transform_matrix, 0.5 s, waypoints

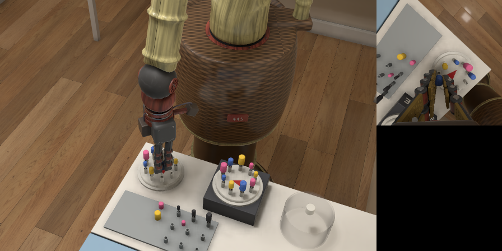R 389 -217 92, 0 0 -100, -94 -34 0, 13. Camera 1174 -181 1058, -69 3 -73, 3 100 1
matrix: 0.343 -0.939 0.002 0.389 -0.939 -0.343 -0.003 -0.217 0.003 -0.001 -1.000 0.092; gripper: 0.013

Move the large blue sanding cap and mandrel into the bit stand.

matrix: 0.341 -0.940 0.003 0.388 -0.940 -0.341 -0.002 -0.216 0.003 -0.002 -1.000 0.080; gripper: 0.000
